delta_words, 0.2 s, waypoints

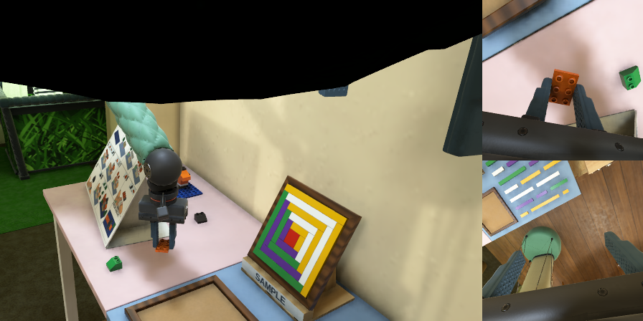R 94 54 247, 0 100 0, 35 0 -94, 110. L -157 595 881, 0 100 0, -100 0 8, 31. Base. Camera 672, 2 38 93, 100 -6 0

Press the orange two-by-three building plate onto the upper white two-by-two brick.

R right 0 L right 32 up 23 away 34 ccw 4 close 9
